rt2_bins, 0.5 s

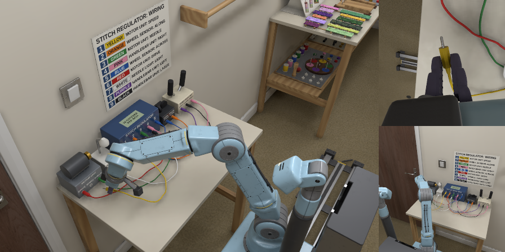R 535 310 959, 31 13 -94, 39 -92 0, 12. Base. Camera -134 749 1939, 44 -59 -67, -80 -59 -1

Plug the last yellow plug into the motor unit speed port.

0 171 124 101 127 128 61 255 128 128 128
